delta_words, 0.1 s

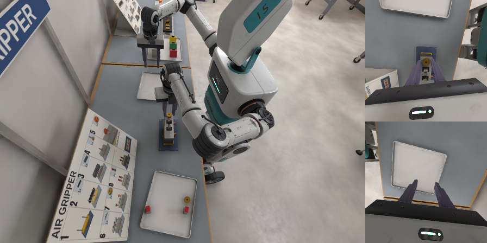R -104 647 805, 0 100 0, -100 0 -5, 58. L 6 692 512, 0 100 0, 97 0 24, 32. Base. Camera 1676, 9 83 56, 99 -10 0

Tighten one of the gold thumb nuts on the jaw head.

R right 0 tipaway 0 L right 0 ccw 28 B500500500
